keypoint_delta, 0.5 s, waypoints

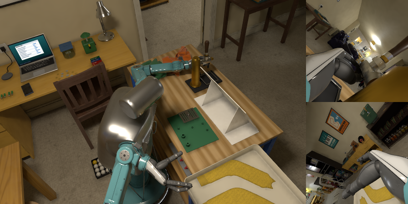R 21 814 407, 98 0 19, 19 29 -94, 96, tips 15 -12 123, 21 106 124, 4 106 125. L 257 1060 1298, 75 -15 -65, -65 0 -76, 10, tips 16 -29 124, 17 -64 124, 7 -45 63. Base. Camera 1223, -8 73 68, 99 11 0

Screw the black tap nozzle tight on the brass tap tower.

R500500500 L511499509476501481487501483t500502500i500498500m500500502 B500500500
